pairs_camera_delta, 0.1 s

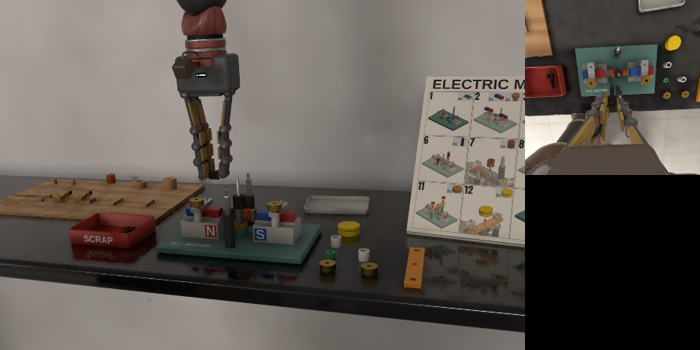R -78 -16 939, 5 96 26, 95 3 -31, 17. Camera 376, -5 -97 -26

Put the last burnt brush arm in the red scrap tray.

position x=-48 y=-2 z=+19 rotation rx=-0.1 ry=+0.0 rz=+0.0 grip=-6
